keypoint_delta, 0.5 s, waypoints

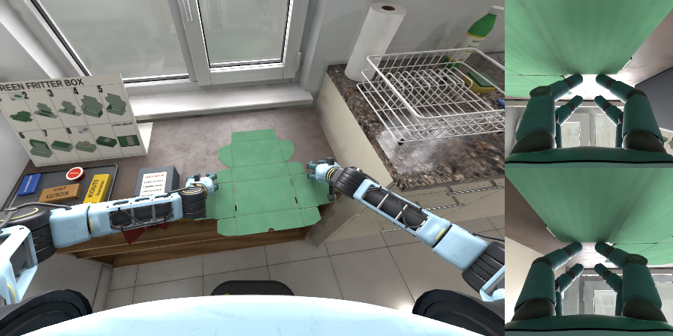R 243 631 424, -10 71 70, -99 0 -13, 16, tips 19 -16 131, 19 16 131, -19 16 131, -19 -16 131. L -175 631 368, -10 70 70, -99 0 -15, 17, tips 19 17 130, 19 -16 131, -19 -17 131, -19 16 131. Base. Head 0 56. Camera 1398, 0 83 56, 100 0 0

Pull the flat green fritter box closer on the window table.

R465459504520530466491530462t500491500i500510501m500509500r500491500 L553477409492483514504483515t500501501i500496501m500498500r500503500 B500500500
